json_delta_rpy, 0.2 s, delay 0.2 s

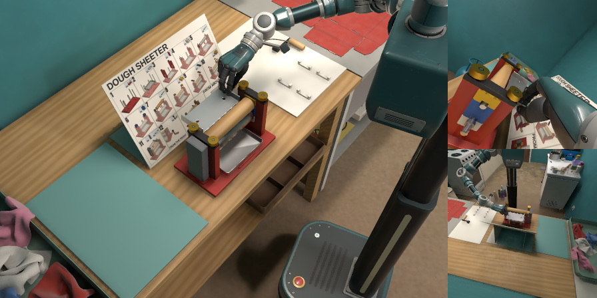R 510 -60 153, 10 45 -89, 26 85 46, 0, tips 14 41 123, 22 54 125, 5 55 125, -10 43 56, -22 42 51. Base. Camera 90 884 1220, 25 -55 -80, -91 -42 0

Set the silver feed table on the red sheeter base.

{"arm": {"position": {"x": 0.3, "y": 0.1, "z": -0.2}, "thumb": {"thumb_x": 0.3, "thumb_y": -1.2, "thumb_z": 1.1}}}
